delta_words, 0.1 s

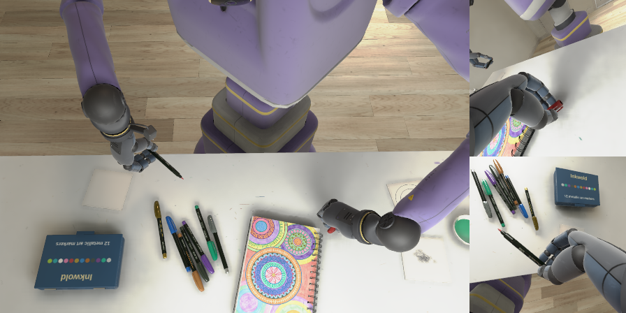R -191 722 422, 44 76 48, -51 65 -57, 5, tips 17 28 106, 26 49 106, 7 49 106. L 228 811 285, 1 100 -1, 74 -2 -67, 7, tips 17 -28 105, 26 -51 106, 7 -51 106. Camera 1588, 0 87 50, 100 0 0

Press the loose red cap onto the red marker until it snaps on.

R right 0 close 5t501512496i500492496m500496498 L left 4 up 31 near 3 tipaway 0 close 7t500494499i500503499m500502500
